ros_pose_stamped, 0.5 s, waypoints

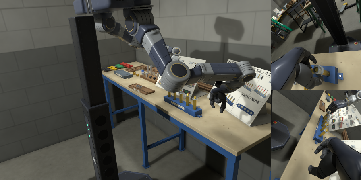R 376 -406 143, 0 0 -100, 14 99 0, 23, tips 16 20 124, 15 73 125, 7 43 74, -10 41 66, -21 39 60. L 438 53 121, 0 1 -100, 84 54 0, 25, tips 15 -19 124, 15 -75 125, 7 -44 74, -10 -41 64, -22 -40 58. Base. Camera -357 -979 595, 43 83 -35, 87 -48 -8
right_pose: {position: {x: 0.3762, y: -0.4059, z: 0.1427}, orientation: {x: 0.069, y: 0.998, z: -0.002, w: 0.000}}
right_gripper: {position: 0.0233}
right_thumb: {thumb_x: 0.0155, thumb_y: 0.0199, thumb_z: 0.1241}
right_index: {index_x: 0.0151, index_y: 0.0730, index_z: 0.1253}
right_middle: {middle_x: 0.0066, middle_y: 0.0435, middle_z: 0.0738}
right_ring: {ring_x: -0.0101, ring_y: 0.0406, ring_z: 0.0660}
right_little: {little_x: -0.0214, little_y: 0.0389, little_z: 0.0597}
left_pose: {position: {x: 0.4384, y: 0.0534, z: 0.1207}, orientation: {x: -0.481, y: -0.877, z: -0.002, w: 0.003}}
left_gripper: {position: 0.0252}
left_thumb: {thumb_x: 0.0146, thumb_y: -0.0191, thumb_z: 0.1239}
left_index: {index_x: 0.0150, index_y: -0.0750, index_z: 0.1250}
left_middle: {middle_x: 0.0066, middle_y: -0.0436, middle_z: 0.0739}
left_ring: {ring_x: -0.0100, ring_y: -0.0409, ring_z: 0.0643}
left_little: {little_x: -0.0218, little_y: -0.0396, little_z: 0.0582}
base: {forward: 0.0000, left: 0.0000, turn_left: 0.000}

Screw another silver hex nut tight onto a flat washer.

right_pose: {position: {x: 0.3761, y: -0.4058, z: 0.1432}, orientation: {x: 0.069, y: 0.998, z: -0.003, w: 0.001}}
right_gripper: {position: 0.0231}
right_thumb: {thumb_x: 0.0156, thumb_y: 0.0199, thumb_z: 0.1241}
right_index: {index_x: 0.0154, index_y: 0.0729, index_z: 0.1253}
right_middle: {middle_x: 0.0066, middle_y: 0.0435, middle_z: 0.0739}
right_ring: {ring_x: -0.0101, ring_y: 0.0407, ring_z: 0.0659}
right_little: {little_x: -0.0213, little_y: 0.0389, little_z: 0.0597}
left_pose: {position: {x: 0.4377, y: 0.0539, z: 0.1202}, orientation: {x: -0.019, y: -1.000, z: -0.002, w: -0.001}}
left_thumb: {thumb_x: 0.0147, thumb_y: -0.0191, thumb_z: 0.1239}
left_index: {index_x: 0.0150, index_y: -0.0740, index_z: 0.1250}
left_middle: {middle_x: 0.0066, middle_y: -0.0437, middle_z: 0.0740}
left_ring: {ring_x: -0.0100, ring_y: -0.0399, ring_z: 0.0658}
left_little: {little_x: -0.0208, little_y: -0.0396, little_z: 0.0590}
base: {forward: -0.0001, left: 0.0002, turn_left: 0.000}
